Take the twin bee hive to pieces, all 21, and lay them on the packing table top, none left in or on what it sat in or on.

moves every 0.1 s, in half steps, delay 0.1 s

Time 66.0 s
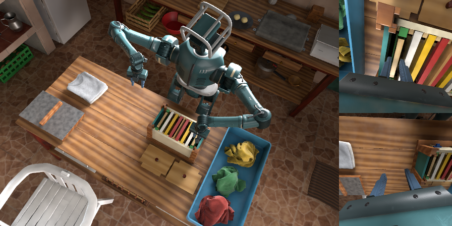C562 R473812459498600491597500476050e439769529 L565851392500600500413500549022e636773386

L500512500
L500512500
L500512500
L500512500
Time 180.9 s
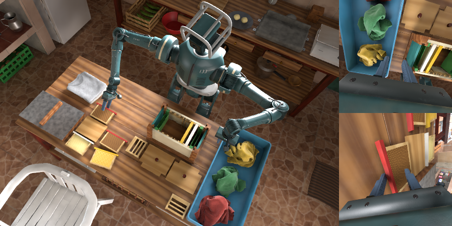C562 R413883457466573441464432436050e442794545 L594817369500600499413500549036e661773399

R516448532e518456537 Le499500502
R516428530
R518424531
R513446518
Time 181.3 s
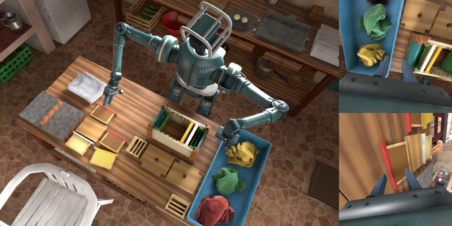C562 R416875463466574441464432436050e445787552 L594817369500600499413500549036e661773399

R504484506
hold
R498500499
R503498499500498500500
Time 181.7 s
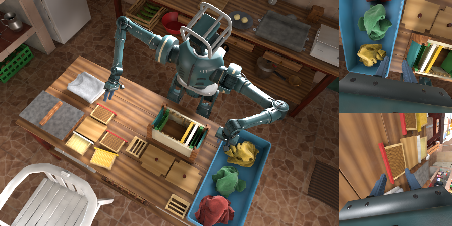C562 R417868465466573441464432436050e448781556 L594817369500600499413500549036e661773399

R514486490506488502500
R526476482511476504500
R535468477515470506500
R539468476518470505500
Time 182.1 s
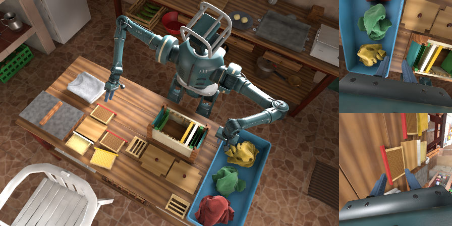C562 R420865463470575441470434431050e448779555 L594817369500600499413500549036e661773399

R539468476518470505500
R540468479518468505500
R540466479516468504500
R540466479516468504500
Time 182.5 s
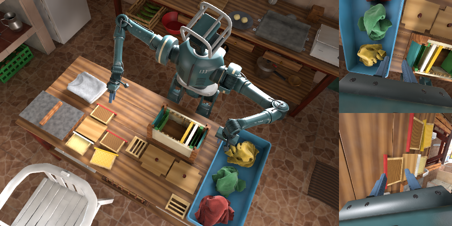C562 R428859459480581446489443419050e447776553 L594817369500600499413500549036e661773399

R538468478515468506500
R538468478515468506500
R540468479518470505500
R540468479518470505500
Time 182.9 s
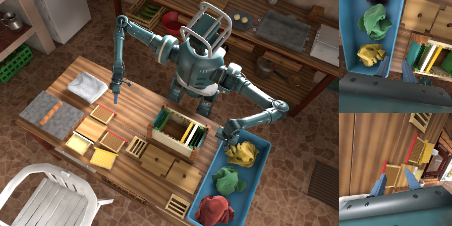C562 R436852454489587451510452413050e446778551 L594817369500600499413500549036e661773399

R538468480516468504500
R538466480516468504500
R540466479516470504500
R542466480518470505500e481580437
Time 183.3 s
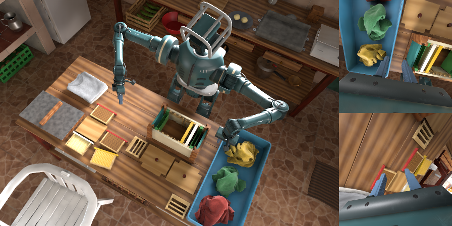C562 R444844450496592461532464412050e442790546 L594817369500600499413500549036e661773399

R550468476518470505500
R560468472516470504497
R573474466515472506500
R581478461513476505497e496540381
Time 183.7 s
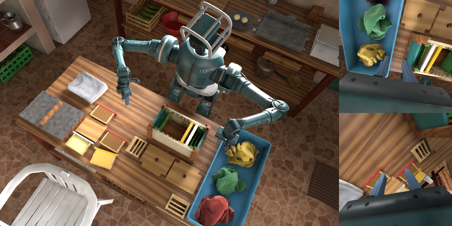C562 R455837445501596471552475418048e439806531 L594817369500600499413500549036e661773399

R587488458511480504500e497510390
R584496459510484502500e498484405
R586500460508488501500e503474409
R586500460506488500495e509474409
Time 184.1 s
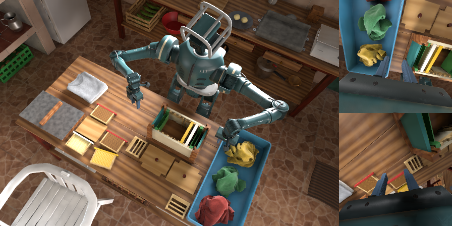C562 R472834436501598480564484425045e438810508 L594817369500600499413500549036e661773399

R588500461506488502500e513472409
R589500463506488500500e521472407
R590498460506488500500e530466404
R591500458506488500495e538468405
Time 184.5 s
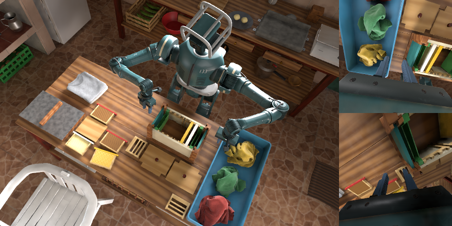C562 R490834428502599485571488430040e441804488 L594817369500600499413500549036e661773399

R591500458504488501500
R588500461506488502500e550470414
R586498460506488500500
R584496459506488500495
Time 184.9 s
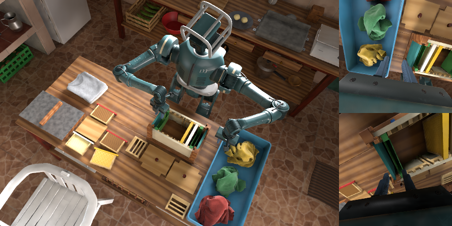C562 R509835419501599489577492436035e450798468 L594818369500600499413500549036e661773399

R586498460504488500500
R588498461504488501500
R593498458506488502500
R594498457506488502496
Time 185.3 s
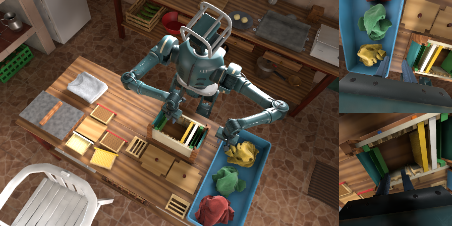C562 R527834411501600494582495443030e464795453 L594817369500600499413500549036e661773399

R589502459506488500500
R580510464504490500500
R557530475502492501500
R534548483
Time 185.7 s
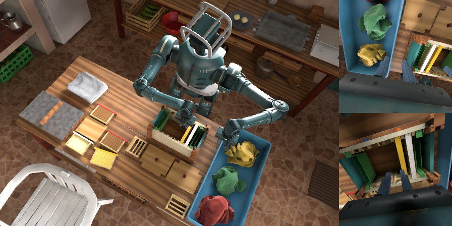C562 R545835402500600499586499449026e483793442 L594817369500600499413500549036e661773399

R514550492500498500500
R503544499
R499534502
R499526502
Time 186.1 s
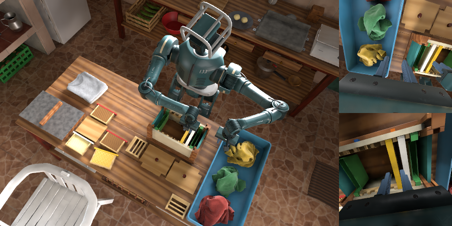C562 R550845400500600499587500451026e487798440 L594817369500600499413500549036e661773399

R500514500
hold
hold
hold
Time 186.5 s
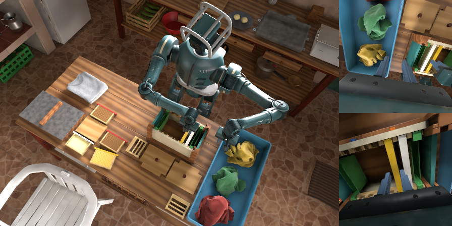C562 R550848400500600499587500451026e487799441 L594817369500600499413500549036e661773399

R499502502
R500508500
R500512500
R500512500
R500512500
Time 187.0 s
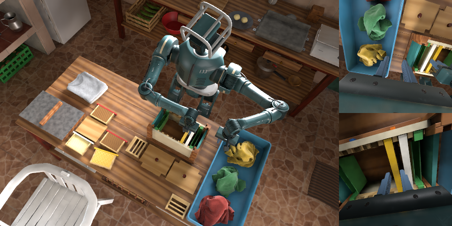C562 R550849400500600499587500451026e487800441 L594817369500600499413500549036e661773399

R500512500
R500512500
R500512500
R500512500
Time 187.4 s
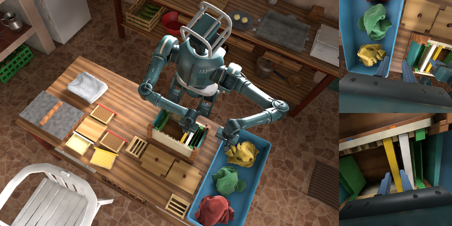C562 R549852400500600499587500451026e487801441 L594817369500600499413500549036e661773399

R500512500
R502512501
R502508501
hold
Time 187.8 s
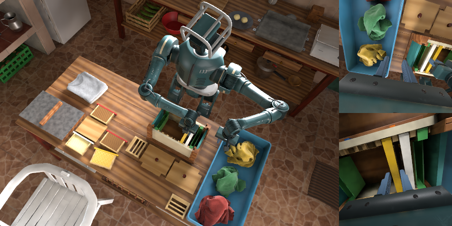C562 R550854400500600499587500451026e487802441 L594817369500600499413500549036e661773399

hold
R501500498500500500474
hold
R500500500
hold
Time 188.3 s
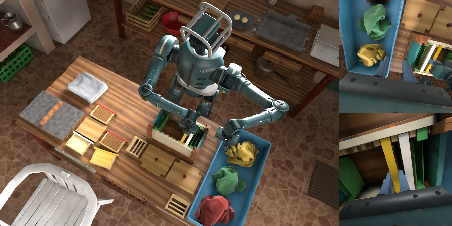C562 R550854400500600499587500451018e487802441 L594817369500600499413500549036e661773399

hold
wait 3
R500492500
R500484500
R500466500
